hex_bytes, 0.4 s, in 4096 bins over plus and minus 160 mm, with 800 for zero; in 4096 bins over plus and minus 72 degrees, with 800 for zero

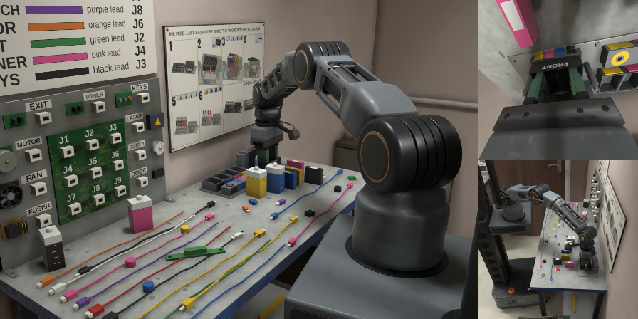R 78 410 1237, 0 100 0, -59 0 -81, 35. Base. Camera 1301, 0 32 95, 100 0 0

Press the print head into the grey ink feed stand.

7F47F08BB800800800FEB800800800
